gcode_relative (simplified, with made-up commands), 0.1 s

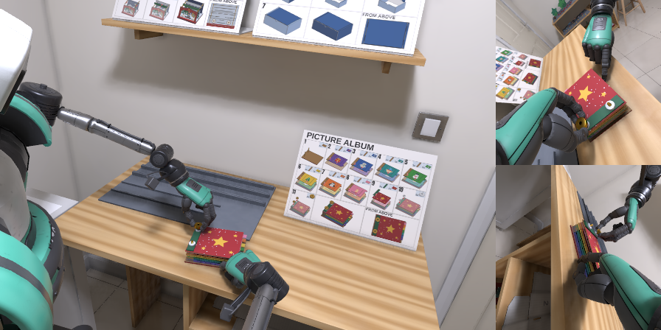R 494 101 1, 32 31 -90, -27 94 22, 0, tips 33 78 94, 29 109 122, 6 40 64, -10 37 59, -22 37 54. L 441 293 66, 3 0 -100, -77 64 -2, 14, tips 16 -33 124, 23 -63 125, 6 -61 125, -10 -42 56, -22 -42 51. Base. Camera 171 -475 679, 42 78 -45, 89 -44 8

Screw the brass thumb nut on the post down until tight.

T2 G91 G1 X0.2 Y0.4 Z-0.1 A0.2 B0.1 C-7.0 S0.2
